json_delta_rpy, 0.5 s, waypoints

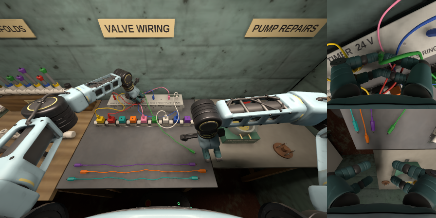R 309 -185 155, 0 -34 -94, 100 0 0, 37, tips 19 -27 111, 19 27 111, -19 27 111, -19 -27 111. L 660 177 78, 25 -10 -96, -42 -91 -1, 5, tips 19 10 106, 19 -12 107, -19 -4 106, -19 4 106. Base. Head 0 49. Camera 132 0 590, 66 0 -75, 0 -100 0

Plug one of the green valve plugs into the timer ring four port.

{"right": {"position": {"x": -0.3, "y": -0.2, "z": -0.1}, "rotation": {"roll": 0.2, "pitch": 0.1, "yaw": 0.0}, "thumb": {"thumb_x": 0.0, "thumb_y": -0.1, "thumb_z": -0.1}, "index": {"index_x": 0.0, "index_y": -0.2, "index_z": 0.0}, "middle": {"middle_x": 0.0, "middle_y": 1.0, "middle_z": 0.2}, "ring": {"ring_x": 0.0, "ring_y": -0.1, "ring_z": 0.0}}, "left": {"position": {"x": -5.7, "y": 1.5, "z": 19.7}, "rotation": {"roll": -0.1, "pitch": 0.1, "yaw": 0.0}, "grip": 0.00, "thumb": {"thumb_x": 0.0, "thumb_y": -15.0, "thumb_z": -12.4}, "index": {"index_x": 0.0, "index_y": 24.3, "index_z": -26.0}, "middle": {"middle_x": 0.0, "middle_y": 19.1, "middle_z": -23.1}, "ring": {"ring_x": 0.0, "ring_y": -20.0, "ring_z": -22.0}}, "base": {"forward": 0.5, "left": -0.6, "turn_left": 0.0}, "head": {"pan": -0.7, "tilt": 0.1}}
